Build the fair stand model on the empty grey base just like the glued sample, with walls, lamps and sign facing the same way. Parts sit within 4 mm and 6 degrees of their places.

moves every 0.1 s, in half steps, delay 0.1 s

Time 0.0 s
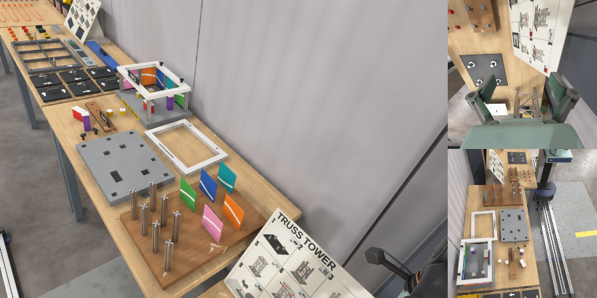C538 R600641306500600500579500562096e584593289

hold
R500494500
R500480500e500480500
R500462500e500462500
R500448500e500448500
R500444500e500444500
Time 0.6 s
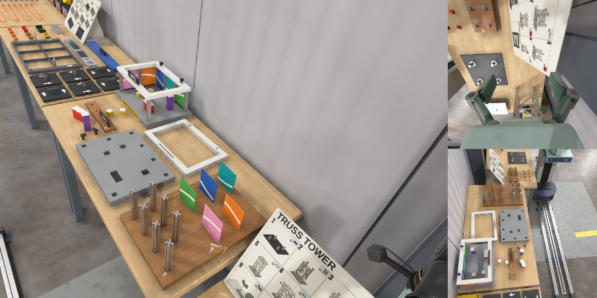C538 R600638306500600500579500562096e584590289

R500450500e500450500
R500464500e500464500
hold
hold
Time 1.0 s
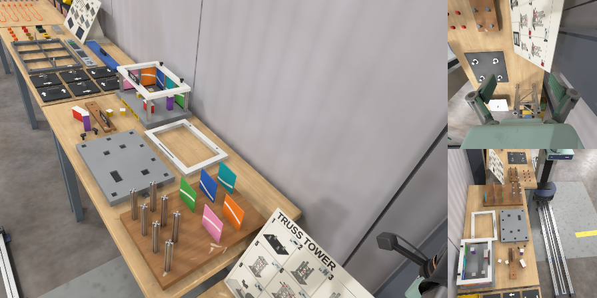C538 R600629306500600500579500562096e584581289

hold
hold
B503500500
B508500501
B515500502
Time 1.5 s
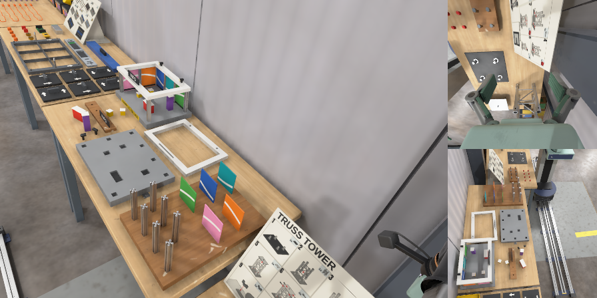C538 R600629306500600500579500562096e583581289

B521500504
B527500505
B533500505
B540500506
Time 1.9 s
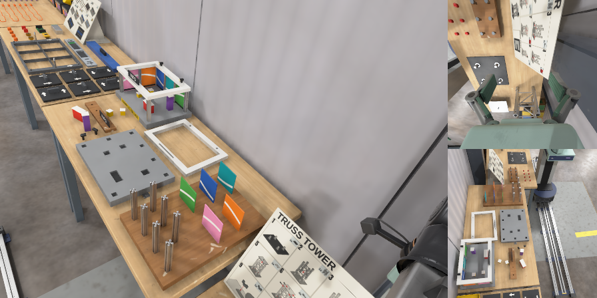C538 R593629313500600500578500563096e577581297

B545499507
B550499508
B554499508
B558498509
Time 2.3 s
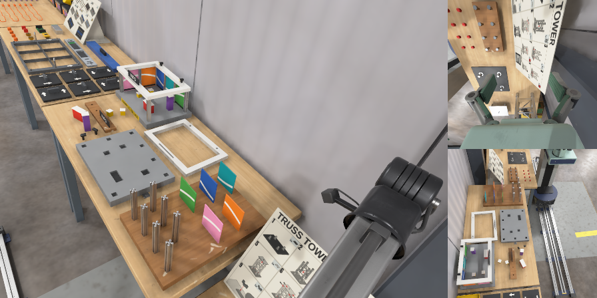C538 R579629331500600500577500564096e563581313

B562498509
B566498510
B569497511
B571496511
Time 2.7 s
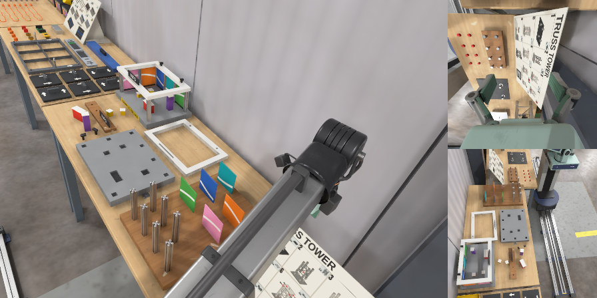C538 R559629354500600500575500566096e543581337

B573495511
B574494512
B574494512
B574494512
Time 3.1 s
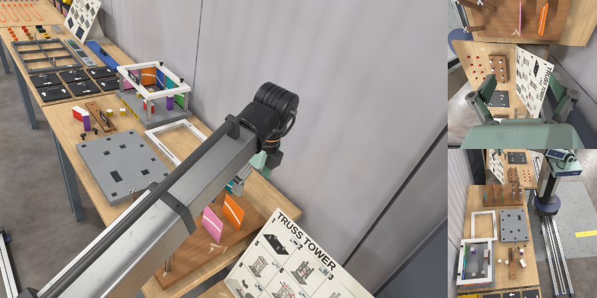C538 R535629382500600500573500569096e520581364

B574493511
B574492511
B572491511
B569491511
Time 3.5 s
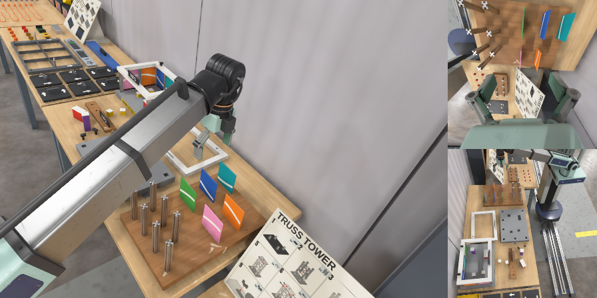C538 R506629414500600500570500571096e489581399

B567491511
B564491510
B560491510
B556492509
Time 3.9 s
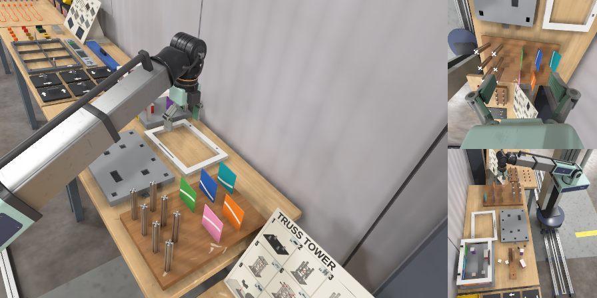C538 R487629437500600500568500573096e473581418

B552492508
B547492507
B542492507
B536493506
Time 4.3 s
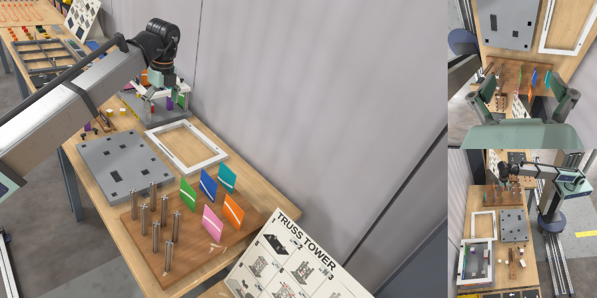C538 R468629457500600500566500575096e455581438

B530494505
B525496504
B519497503
B513497502
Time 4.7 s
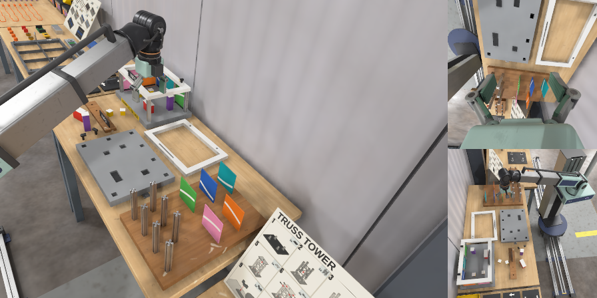C538 R457629470500600500565500576096e443581451

B506498501
hold
hold
hold
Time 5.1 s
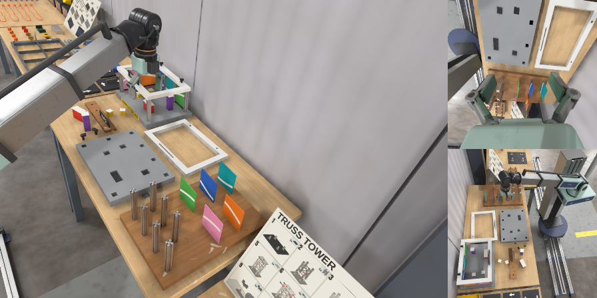C538 R455629473500600500565500576096e442581453

hold
R472516520500498500460
R444534542500496500460
R416552564500496500460
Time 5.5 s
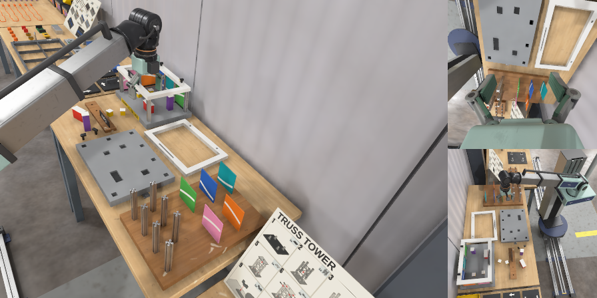C538 R453630474500600500564500577096e439583455

R406558571500496500500
R402560572500496500467
R399560574500494500500
R397562575500494500500
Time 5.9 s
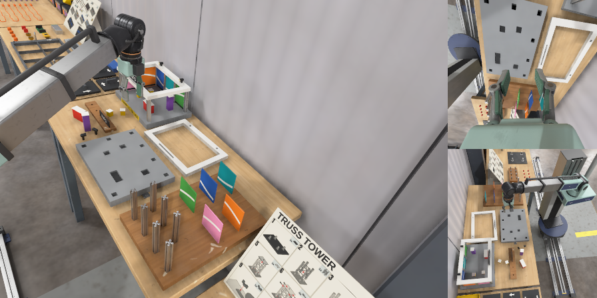C538 R439639484500600500563500578049e428589463

R397562575502494500500
R399562576502494500500
R399560576
R399560576500494500500
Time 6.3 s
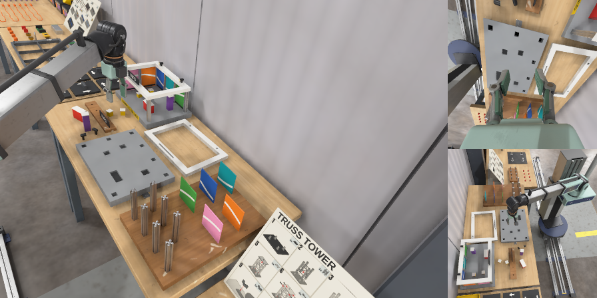C538 R421649497500600500560500580050e412599475

R399560576500494502500
R399562576500494502500
R399562576502494500500
R397562575502494500500
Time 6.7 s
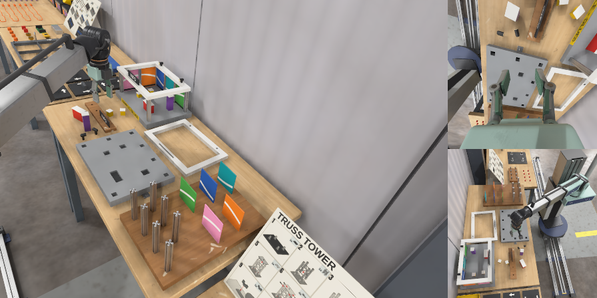C538 R403660511500600499557500582049e397608487

R397560575
R399560576500494500500
R401562574
R401564574500494500500
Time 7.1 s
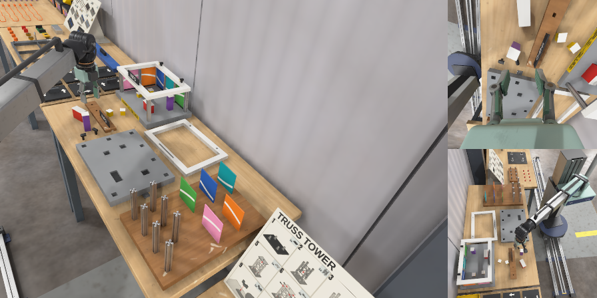C538 R385671524500600500555500584049e381617499

R406568569
R427572554501496502500
R452574535
R477558517
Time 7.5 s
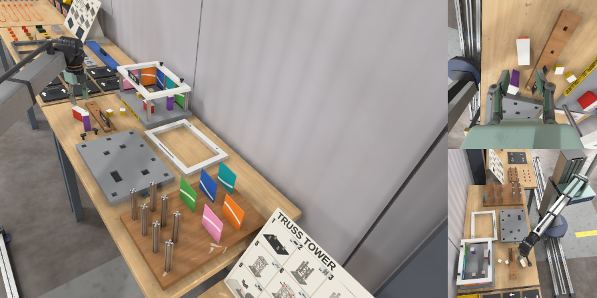C538 R369683536500600499552500585049e367627511

R490540506500498500500
R498518501
R500508500
hold
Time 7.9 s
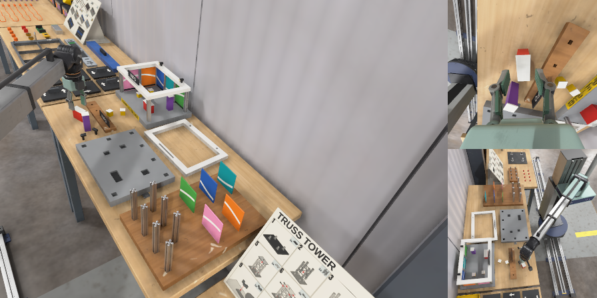C538 R366691538500600500551500586050e365635513

hold
hold
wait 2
R500516502
R499532504
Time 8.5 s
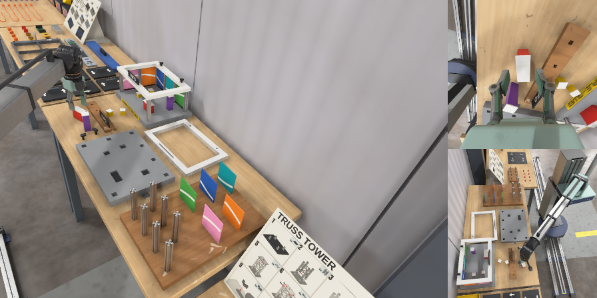C538 R366691538500600500551500586050e365635513

R499542504
R499540504
R500528502
R500518500
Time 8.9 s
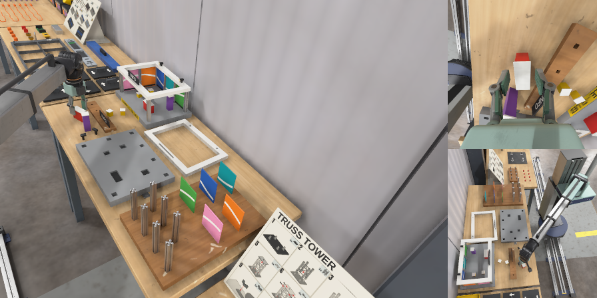C538 R366698539500600500551500586050e365640514

R500510500
hold
hold
R500500500500500500470
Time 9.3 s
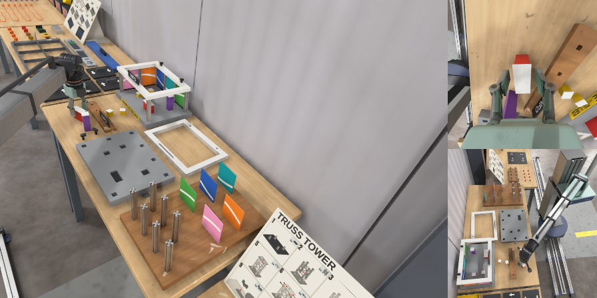C538 R366699539500600500551500586050e365642514

hold
hold
hold
hold
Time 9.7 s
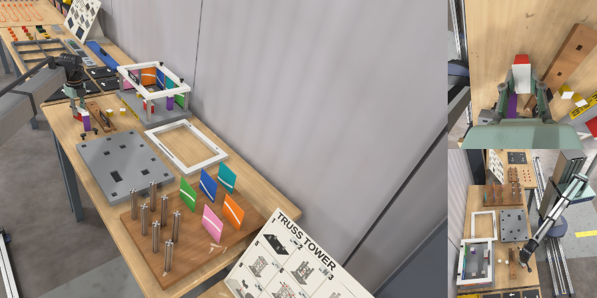C538 R366699539500600500551500586027e365642514

hold
R500496500
R500490500500500500490
R500482500
R500472500
R500468500
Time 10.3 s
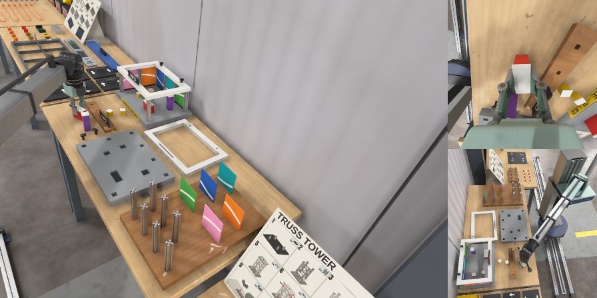C538 R366697539500600500551500586027e365640514

R500468500
R500476500
hold
hold
